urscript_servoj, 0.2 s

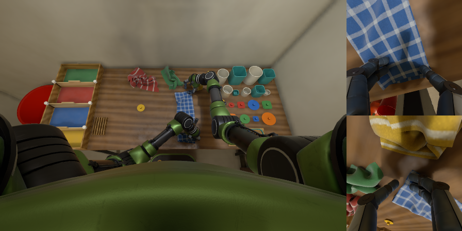R joints 0 22 55 57 -55 114, 634 -105 24, 2 33 -95, -70 -67 -24, 19, tips 0 -19 146, 12 17 147, -12 17 146. L joints -49 -3 92 34 -76 107, 293 -102 21, 4 6 -100, -47 -88 -7, 63, tips 0 40 145, 12 -39 147, -12 -40 147. Torso joints 726. Base. Head 0 69. Camera 89 -1 905, 36 0 -93, 0 -100 0
servoj([0.0079, 0.3798, 0.9603, 0.9910, -0.9555, 1.9864]) # right
rq_move(216) # right
set_thumb([0.000, -0.019, 0.146]) # right
set_index([0.012, 0.017, 0.147]) # right
set_middle([-0.012, 0.017, 0.146]) # right
servoj([-0.8597, -0.0518, 1.6091, 0.5923, -1.3341, 1.8641]) # left
rq_move(128) # left
set_thumb([0.000, 0.040, 0.145]) # left
set_index([0.012, -0.039, 0.147]) # left
set_middle([-0.012, -0.040, 0.147]) # left
set_torso([0.726])
set_base([0.000, 0.000, 0.0000])
set_head([0.0001, 1.2004])

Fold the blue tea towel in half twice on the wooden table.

servoj([0.0069, 0.3696, 1.0000, 0.9751, -0.9714, 2.0166]) # right
rq_move(152) # right
set_thumb([0.000, -0.034, 0.146]) # right
set_index([0.012, 0.039, 0.147]) # right
set_middle([-0.012, 0.033, 0.146]) # right
servoj([-0.8599, -0.0552, 1.6317, 0.5861, -1.3516, 1.8799]) # left
rq_move(148) # left
set_thumb([0.000, 0.036, 0.145]) # left
set_index([0.012, -0.035, 0.147]) # left
set_middle([-0.012, -0.035, 0.147]) # left
set_head([0.0002, 1.1989])
